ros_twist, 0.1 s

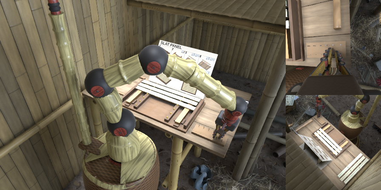R 363 -363 829, 24 18 -95, 0 -98 -19, 11. Base. Camera -522 -485 1713, 66 44 -61, 54 -84 -2

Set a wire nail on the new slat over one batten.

twist: {linear: {x: 0.001, y: 0.001, z: 0.016}, angular: {x: 0.00, y: 0.00, z: 0.00}}
gripper: {position: 0.011}
cmd_vel: {linear: {x: 0.000, y: 0.000}, angular: {z: 0.00}}
